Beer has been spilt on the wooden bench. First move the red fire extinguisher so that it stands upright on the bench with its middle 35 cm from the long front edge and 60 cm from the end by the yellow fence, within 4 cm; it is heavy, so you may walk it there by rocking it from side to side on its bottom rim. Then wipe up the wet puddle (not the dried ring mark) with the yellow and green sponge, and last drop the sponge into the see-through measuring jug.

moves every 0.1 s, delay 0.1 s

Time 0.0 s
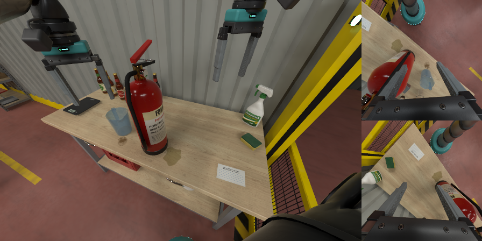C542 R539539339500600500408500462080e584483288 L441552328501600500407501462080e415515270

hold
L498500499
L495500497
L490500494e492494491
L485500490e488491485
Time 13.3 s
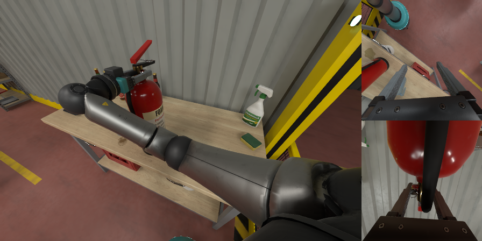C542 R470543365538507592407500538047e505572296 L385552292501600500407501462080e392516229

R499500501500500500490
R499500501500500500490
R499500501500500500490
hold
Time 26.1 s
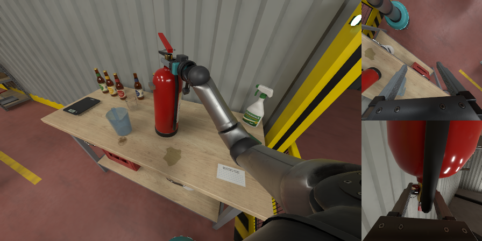C542 R490542398455501590411492456047e551582303 L385552292501600500407501462080e392516229

R506499503500512501500
R507499503500513501500
R508499504500513501500
R508499504500514501500
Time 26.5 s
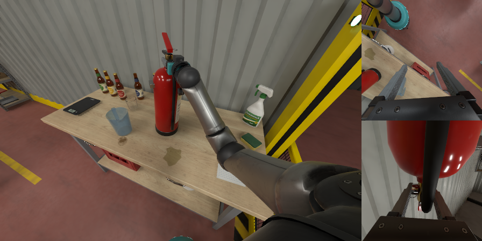C542 R491542399470501595405492470047e543584301 L385552292501600500407501462080e392516229

R508499503500514501500
R508499502500514501500
R508499502500513501500
R508499502500513501500
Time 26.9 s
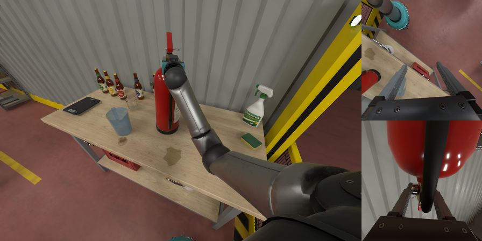C542 R493542400489502599401491490047e532584299 L385552292501600500407501462080e392516229

R507499501500512500500
R507499500500511500500
R504499501500508500500
R502499503499506499500
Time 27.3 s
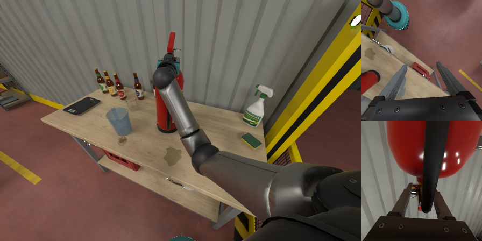C542 R494542401506502600401491507047e522582298 L385552292501600500407501462080e392516229

R498500505499504498500
R494500506498503497500
R491501507498502497500
R491501508498501497500
